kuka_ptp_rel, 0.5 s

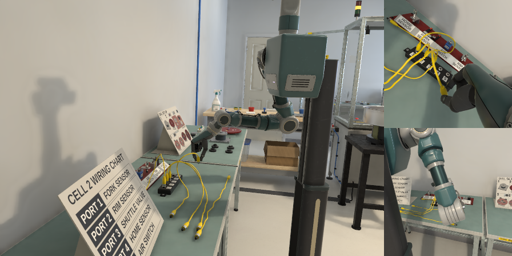R joints -27 19 4 124 12 -59 19, 356 -224 123, 1 9 -100, 99 -15 0, 1, tips 15 36 124, 16 58 126, 7 45 62, -10 43 56, -22 42 51. Torso joints 916. Base. Camera 459 1193 535, -5 -98 -18, -100 4 3

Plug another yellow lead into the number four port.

PTP_REL {A1 19.68, A2 9.77, A3 2.30, A4 -33.04, A5 56.34, A6 3.86, A7 -28.15}
GRIP(0.6)
